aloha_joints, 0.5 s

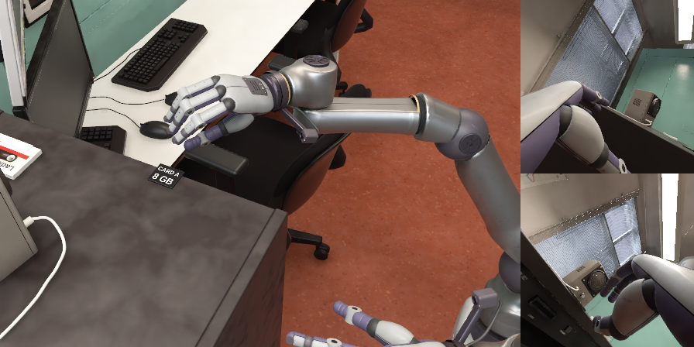R joints -13 30 61 -97 -31 63, 684 -56 1394, 76 48 -44, 17 50 85, 32, tips 17 25 137, 24 74 138, 6 73 138, -14 74 134. L joints -42 -13 114 67 -53 -28, 447 190 1338, 91 -37 -19, -42 -76 -49, 106, tips 17 12 136, 28 -115 137, 5 -116 138, -18 -116 134. Camera 465 514 1953, 12 -67 -73, -98 -18 0
[-0.740, -0.232, 1.987, 1.169, -0.919, -0.492, 1.00, 0.017, 0.012, 0.136, 0.028, -0.115, 0.137, 0.005, -0.116, 0.138, -0.018, -0.116, 0.134, -0.233, 0.531, 1.063, -1.687, -0.543, 1.101, 0.30, 0.017, 0.025, 0.137, 0.024, 0.074, 0.138, 0.006, 0.073, 0.138, -0.014, 0.074, 0.134]

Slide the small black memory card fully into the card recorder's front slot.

[-0.738, -0.233, 1.988, 1.168, -0.915, -0.490, 1.00, 0.017, 0.012, 0.136, 0.028, -0.115, 0.137, 0.005, -0.116, 0.138, -0.018, -0.116, 0.134, -0.232, 0.565, 1.005, -1.710, -0.565, 1.105, 0.21, 0.017, 0.030, 0.137, 0.024, 0.072, 0.137, 0.005, 0.073, 0.138, -0.014, 0.073, 0.134]
